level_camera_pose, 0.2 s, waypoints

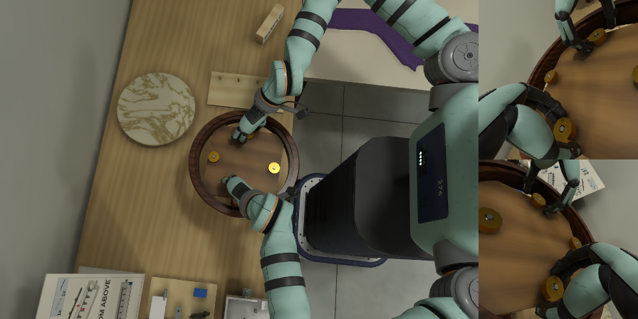R 42 856 292, 1 100 1, -81 2 -59, 36, tips 12 15 104, 20 64 105, 5 64 105. L 14 854 138, 1 100 0, 73 -1 -69, 36, tips 13 -15 104, 20 -63 106, 6 -63 105. Base. Camera 1841, 2 97 25, 100 -2 0
R511714323501600501419502441036t500500500i500500500m500500500 L503714284501600500573499431036t500500500i500500500m500500500 B500500500

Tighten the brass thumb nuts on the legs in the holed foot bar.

R510714323501600500449500414036 L503714284500600500594500465036
